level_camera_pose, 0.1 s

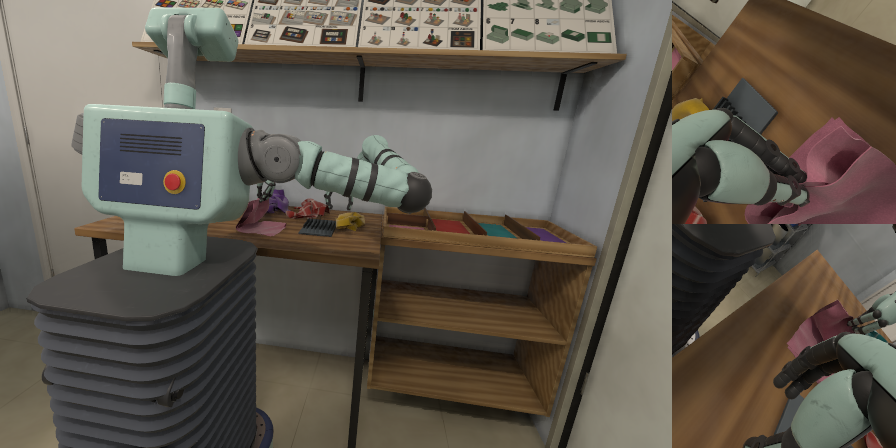R 24 224 1022, 1 100 0, -99 1 15, 44, tips 13 11 105, 18 67 105, 3 68 105. L -253 242 1152, -29 96 6, -94 -29 19, 0, tips 12 -34 106, 19 -42 105, 4 -40 105. Base. Camera 1158, 2 27 96, 100 -6 0
R506556505501600500401501515044t500500500i500500500m500500500 L437561538471596506406471519000t500500500i500500500m500500500 B500500500

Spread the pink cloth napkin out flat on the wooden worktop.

Rt500500499 L435554538478597505405477520000t503477491i497515493m500506497
